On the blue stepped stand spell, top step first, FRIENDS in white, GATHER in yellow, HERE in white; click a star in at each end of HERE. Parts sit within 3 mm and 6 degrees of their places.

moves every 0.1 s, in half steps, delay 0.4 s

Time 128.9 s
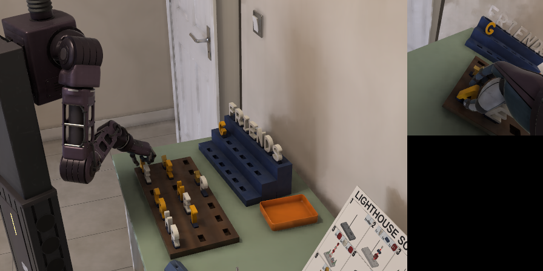C529 R435747658498598521595495531026t513520604i520559605m505559605r492534555l482532550e402698574

Rt500504500i500495500m500495500
Ri500494500m500495500
Rt500505499i499498499m500498499
Rt501514495i498495497m500495497r500500498l500501499
Rt502522491i498492496m499492495l500500498
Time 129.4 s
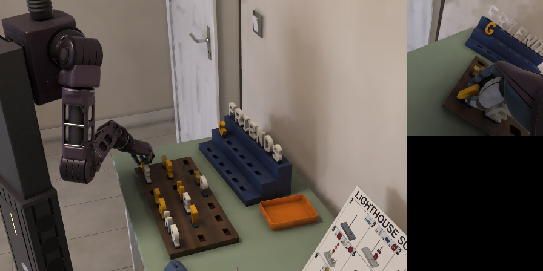C529 R435747658498598521595495531012t513527605i520551606m505551605r492534555l482532550e402698574

Rt503523490i498490496m499491495r500500497
Rt502521491i498488496m499490495l501500498
Rt502520492m499489495r500500498l501500498
Rt502518493r500500498
Rr500500498l500500498
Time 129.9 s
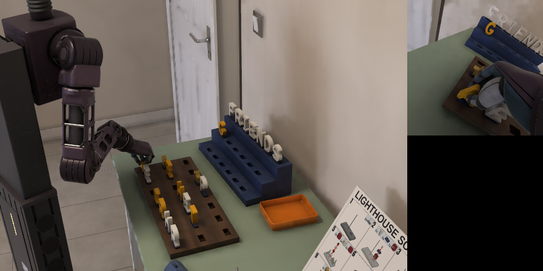C529 R435747658498598521595495531008t513529604i520550605m505549605r492534554l482533549e402698574

hold
R497496501t503519492r500500498l500500498
R497492501
R497482501
R499470502r500501498l500501499
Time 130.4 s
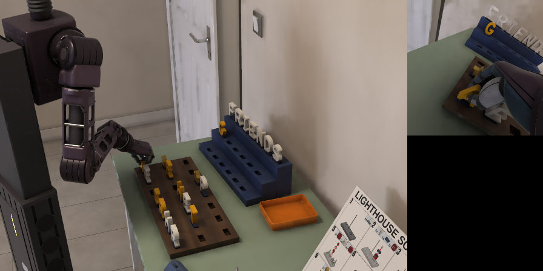C529 R435747658498598521595495531006t512530604i519549605m504548605r492533551l483533546e402698574

R499458502e506500495
R499450502
R499442502
R501438503
R510444503
